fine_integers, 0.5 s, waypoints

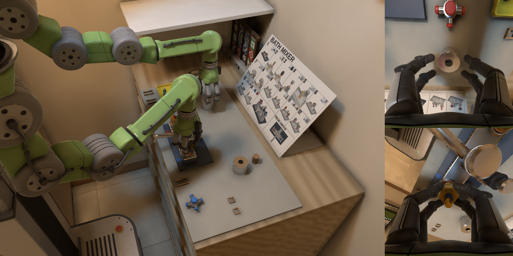R 487 -21 92, 0 0 -100, 81 59 0, 16, tips 19 -16 145, 18 15 145, -18 16 145, -18 -16 145. L 657 224 74, 0 0 -100, -1 100 0, 55, tips 19 36 146, 18 -35 147, -18 -35 146, -18 35 147. Base. Camera 280 -682 896, 22 66 -72, 95 -32 0
48663,-2148,9157,14230,27978,-32,1551,1890,-1638,14531,1842,1513,14507,-1842,1578,14527,-1842,-1588,14534,65704,22446,7373,120,-31384,43,5474,1870,3551,14646,1842,-3523,14680,-1842,-3498,14620,-1842,3506,14666,0,0,0

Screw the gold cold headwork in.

48663,-2148,9357,26042,17570,-83,221,1891,-1533,14530,1842,1419,14508,-1842,1481,14527,-1842,-1481,14533,65715,22384,7414,-97,-31433,41,5512,1795,3553,14645,1842,-3569,14600,-1842,-3528,14622,-1842,3540,14670,20,59,-1
